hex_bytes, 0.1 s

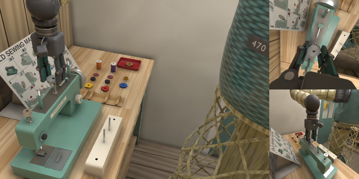R -232 434 659, 0 100 0, 98 0 -22, 40. Base. Camera 694, 5 58 81, 100 -9 0

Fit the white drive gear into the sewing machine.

7FD800822800800800B74800800800
